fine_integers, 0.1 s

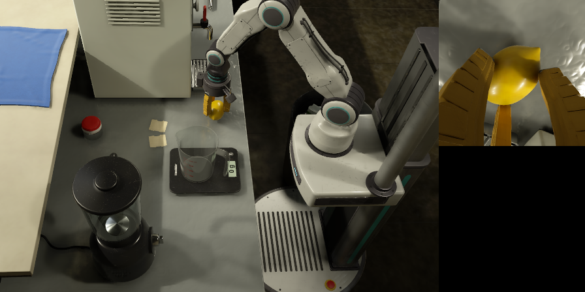R 407 -178 42, 0 0 -100, 72 69 0, 54. Camera 515 879 1223, -8 -60 -80, -100 5 6
40680,-17796,4152,-12280,-28890,0,5440

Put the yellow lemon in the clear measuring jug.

40724,-17758,4771,-12279,-28905,3,4912
